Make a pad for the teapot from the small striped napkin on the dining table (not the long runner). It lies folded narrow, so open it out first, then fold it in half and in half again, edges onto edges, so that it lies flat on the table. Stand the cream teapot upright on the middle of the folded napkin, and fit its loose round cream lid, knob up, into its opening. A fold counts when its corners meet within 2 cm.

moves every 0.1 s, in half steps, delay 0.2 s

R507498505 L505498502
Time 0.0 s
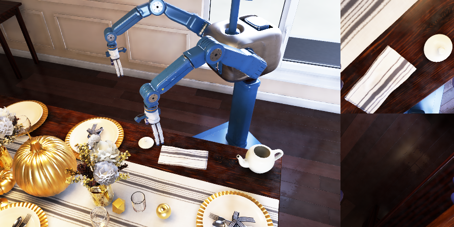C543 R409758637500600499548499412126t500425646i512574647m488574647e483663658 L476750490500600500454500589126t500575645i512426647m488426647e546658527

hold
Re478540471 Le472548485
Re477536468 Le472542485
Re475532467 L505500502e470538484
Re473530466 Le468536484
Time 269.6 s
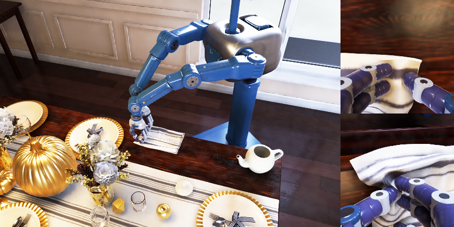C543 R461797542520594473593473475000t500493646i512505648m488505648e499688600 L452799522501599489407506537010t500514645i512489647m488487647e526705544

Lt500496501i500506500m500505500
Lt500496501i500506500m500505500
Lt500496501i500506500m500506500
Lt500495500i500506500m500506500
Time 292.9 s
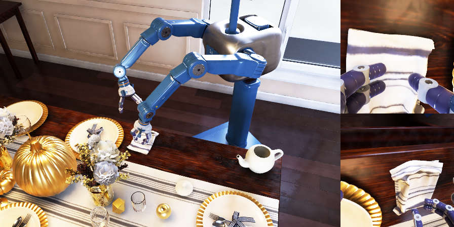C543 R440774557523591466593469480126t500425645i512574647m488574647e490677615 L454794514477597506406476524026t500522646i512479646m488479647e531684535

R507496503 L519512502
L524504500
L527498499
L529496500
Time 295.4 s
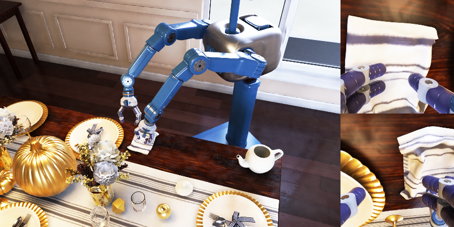C543 R438781538498591459597492477061t500456646i512534647m488533647e497681605 L457792517468594508409467523026t500522646i512479646m488479647e532678536

R509514484497502507500t500512500i500487500m500487500
R510508491t500512499i500494499m500494499
Rt500513499i500493499m500494499
Rt500513500m500496500
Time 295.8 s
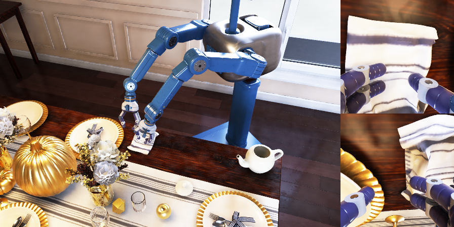C543 R438785534492590457597497475034t500468646i512519647m488519647e498684602 L457792517468594508409467523026t500522646i512479646m488479647e532678536

Rt500512500
Rt500505499i500495499m500494499
Rt500504500i500499500m500499500
Rt500507498i500495499m500494498
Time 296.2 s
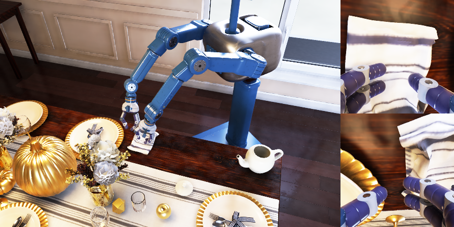C543 R438785533492590457597497475014t500483645i512514646m488514647e498684602 L457792517468594508409467524026t500522646i512479646m488479647e532678536

Rt500502501i500501501m500501501
hold
Ri500503501m500503501
hold
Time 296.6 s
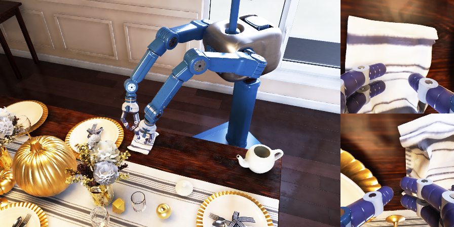C543 R438785533492590457597497475011t500486646i512513647m488513647e498684602 L457792517468594508409467523026t500522646i512479646m488479647e532678536

Rt500499500
hold
R511498500
R511512494 L504502506
R513526486 L504506506
R512534483 L504508506
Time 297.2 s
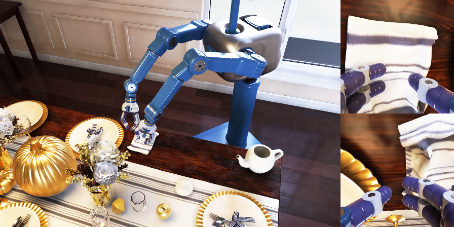C543 R438787533492590457597497475012t500485646i512514647m488514647e498686602 L457793517468594508409467523026t500522646i512479646m488479647e532678536

R514534484 L507510505
R517528490 L507510505
R519520495498498499500 L506508507
R520514500 L506506507
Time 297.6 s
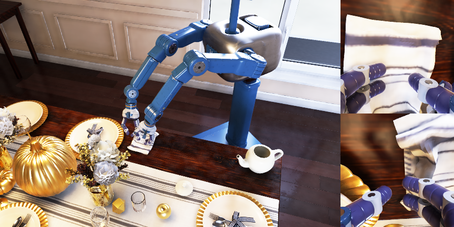C543 R439795528492590458597497475012t500485646i512514647m488514647e497695601 L457795517468594508409467524026t500522646i512479646m488479647e532680535

R518510504 L507504505
R517510505 L505504504
R517506505 L505504504
hold
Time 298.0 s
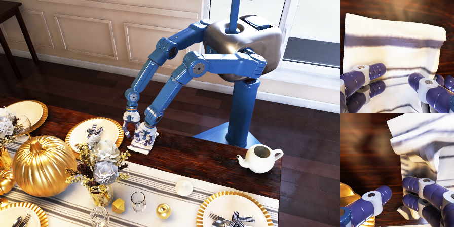C543 R440798527492590457597497476012t500485646i512514647m488514647e497699601 L457797517468594508409467524026t500522646i512479646m488479647e531681535

R517504510
R517504510501500498500
hold
hold
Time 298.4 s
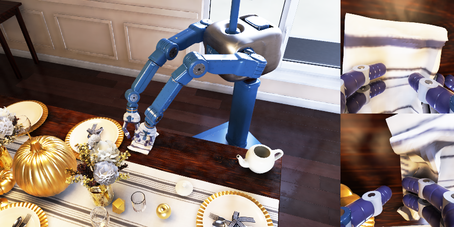C543 R440798527492590457597497475012t500485646i512514646m488514647e497700601 L457797517468594508409467524026t500522646i512479646m488479647e531682535

hold
hold
Ri500501501 L504500506
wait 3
Ri500502501 L507500503
L510500502i500500501
L514500502
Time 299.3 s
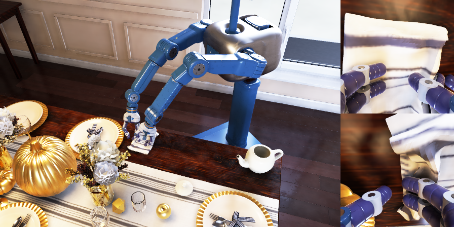C543 R440798527492590457597497475012t500485646i512513646m488514647e497700600 L457797517468594508409467524025t500522646i512479646m488480646e531682535

L519500502i500499501
L522500501
L522500499i500497501
L522500499m500497501
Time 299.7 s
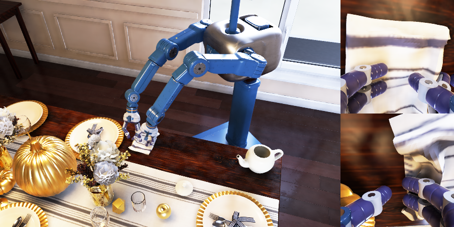C543 R439798527492590457597497475012t500485646i512514646m488514647e497700600 L460798516468594508409467524024t500522646i512481646m488481646e532680534

L520500500
Li500496501
hold
Ri500503502 L507500505i500496501m500496501
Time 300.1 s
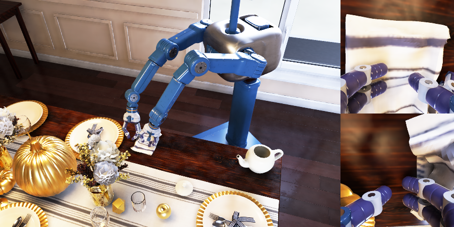C543 R439798527492590457597497475012t500485646i512514646m488514647e497700600 L463797515468594508409467524024t500522646i512481647m488480646e533679533

Li500496501
Li500495501
R517502510 Lm500496501
R517496510 L505494504
R517488510 L505486504
R514472508 L505476504i500497500
R512458512i500499499 L506466507i500501500m500501500
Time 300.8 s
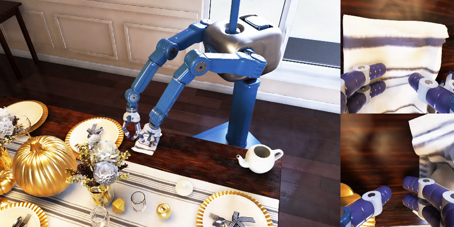C543 R439797527492590457597497475013t500485646i512516648m488514647e497698600 L463797515468594508409467523028t500522646i512477647m488477647e533677534

R514452528501498494500i500498499 L504464515501500498500i500503499m500502499
R517456540501496487500 L503468519
R516474533501496487500i500499499 L503482517501502498500
Lm500501500
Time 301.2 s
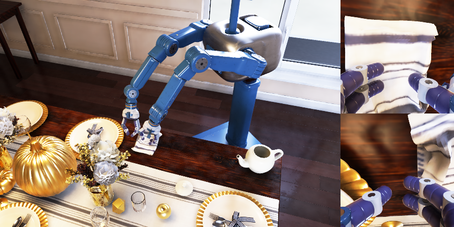C543 R439788530495590457597494476012t500485646i512515647m488514647e497689602 L463790517469595508408468523027t500522646i512478647m488478647e534673536

R514500508
hold
hold
hold
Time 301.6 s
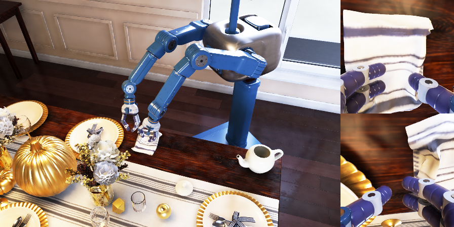C543 R439787532498591458597491477012t500485646i512514646m488514647e497689603 L463790517470595508408469524026t500522646i512478646m488479647e534672537

R515498506 L504496506
R515500506 L506496507
hold
R513496506
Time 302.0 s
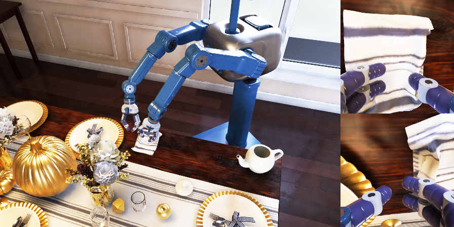C543 R440787532498591458597491477012t500485646i512514646m488514647e497689603 L463789518470595508408469524026t500522646i512478646m488479647e534672537

L505496504
hold
R510486517500498496500t500489500i500511500m500512500 L505492513501500498500t500512500i500489500m500488500
R509470539503496488500t500477500i500523500m500523500 L506482527502500496500t500524500i500477500m500476500
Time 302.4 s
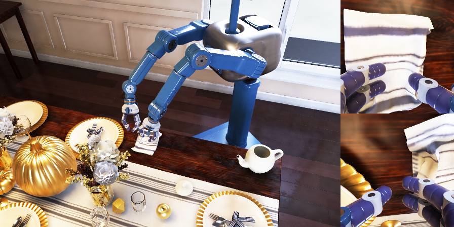C543 R440787532498591458597491477012t500485646i512514646m488514647e497688603 L463789518470595508408469524026t500522646i512478646m488479647e534672537

R506458560504496482500t500467500i500531501m500534500 L506474540501500494500t500534500i500466500m500466500
R507462573504496480500t500462499i500537500m500538499 L508474545501502494500t500538500i500466500m500462500
R507468578507496479500t500461499i500541499m500540499 L510478551503502493500t500533499i500468500m500468500
R508474576509496480500t500471499i500528500m500526500 L510480551505502493500
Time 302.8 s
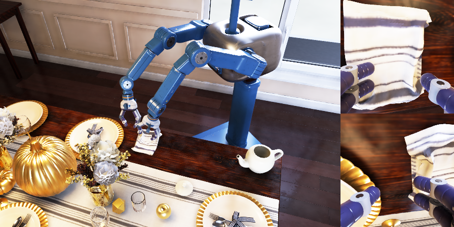C543 R439781540507591460596484478061t500460646i512537648m488539648e494682608 L463786523473596508407472524078t500548646i512454647m488453648e534669543

R509476569508496482500t500484499i500515499 L510482546506502492500t500509499i500488499m500490499
R511482559507496484500i500507499m500506499 L509484539505502493500t500503499m500497499
R512490542506496487500t500498500i500503499 L509488530504500495500t500501500
R513498521t500499500
